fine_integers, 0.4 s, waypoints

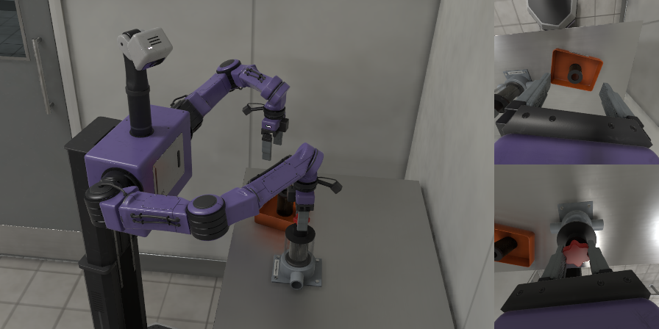R 526 28 196, 0 0 -100, 32 -95 0, 42. L 358 293 251, 0 0 -100, 6 100 0, 94. Base. Camera 776 -1259 1238, -26 80 -55, 95 32 2
52637,2758,19604,-30998,-5061,35,4159,35764,29300,25083,-920,-31381,5,9373,0,0,0

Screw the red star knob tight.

52640,2802,19540,-30808,6094,37,3187,35751,29231,25113,-894,-31438,45,9373,-3,-1,10
